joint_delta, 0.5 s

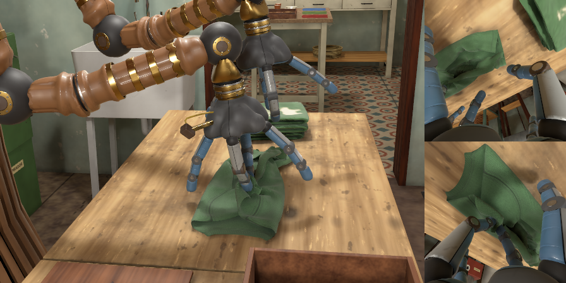R joints 0 7 -5 100 -2 -97 -74, 630 -204 55, 17 -3 -99, 19 98 0, 1, tips 0 -11 179, 121 0 175, 0 9 179, -120 0 175. L joints -10 23 -17 91 3 -104 -60, 693 8 144, 17 -1 -98, -5 100 -2, 77, tips 0 49 179, 146 0 157, 0 -48 179, -146 0 157. Torso joints 514. Camera 610 -1205 500, -5 94 -34, 100 4 -3

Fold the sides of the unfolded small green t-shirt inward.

R500502500519500479499532t500483500i525500483m500518499r474500482 L477521541461505475657507t500503500i500500500m500496500r499500500
